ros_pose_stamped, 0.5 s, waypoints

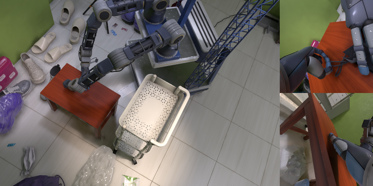R 724 111 319, 19 21 -96, 10 97 24, 25, tips 46 87 62, 23 121 81, 4 129 86, -15 121 82. L 840 157 358, 7 5 -100, -54 84 0, 0, tips 15 -31 90, 18 -41 92, 6 -38 54, -8 -35 48. Camera 794 878 1842, -25 -35 -90, -95 28 16
right_pose: {position: {x: 0.7243, y: 0.1107, z: 0.3186}, orientation: {x: 0.061, y: 0.987, z: 0.114, w: 0.090}}
right_gripper: {position: 0.0249}
right_thumb: {thumb_x: 0.0463, thumb_y: 0.0871, thumb_z: 0.0623}
right_index: {index_x: 0.0226, index_y: 0.1206, index_z: 0.0815}
right_middle: {middle_x: 0.0038, middle_y: 0.1286, middle_z: 0.0856}
right_ring: {ring_x: -0.0150, ring_y: 0.1215, ring_z: 0.0822}
left_pose: {position: {x: 0.8400, y: 0.1569, z: 0.3577}, orientation: {x: -0.280, y: 0.959, z: 0.012, w: 0.041}}
left_gripper: {position: 0.0000}
left_thumb: {thumb_x: 0.0152, thumb_y: -0.0313, thumb_z: 0.0904}
left_index: {index_x: 0.0178, index_y: -0.0409, index_z: 0.0915}
left_middle: {middle_x: 0.0057, middle_y: -0.0378, middle_z: 0.0541}
left_ring: {ring_x: -0.0083, ring_y: -0.0355, ring_z: 0.0480}

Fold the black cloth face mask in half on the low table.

right_pose: {position: {x: 0.7230, y: 0.1089, z: 0.3147}, orientation: {x: 0.060, y: 0.989, z: 0.103, w: 0.089}}
right_gripper: {position: 0.0212}
right_thumb: {thumb_x: 0.0463, thumb_y: 0.0870, thumb_z: 0.0623}
right_index: {index_x: 0.0235, index_y: 0.1154, index_z: 0.0866}
right_middle: {middle_x: 0.0037, middle_y: 0.1259, middle_z: 0.0887}
right_ring: {ring_x: -0.0143, ring_y: 0.1210, ring_z: 0.0827}
left_pose: {position: {x: 0.8432, y: 0.1484, z: 0.3554}, orientation: {x: -0.291, y: 0.956, z: 0.012, w: 0.040}}
left_gripper: {position: 0.0002}
left_thumb: {thumb_x: 0.0155, thumb_y: -0.0347, thumb_z: 0.0884}
left_index: {index_x: 0.0174, index_y: -0.0368, index_z: 0.0888}
left_middle: {middle_x: 0.0057, middle_y: -0.0378, middle_z: 0.0542}
left_ring: {ring_x: -0.0082, ring_y: -0.0351, ring_z: 0.0483}
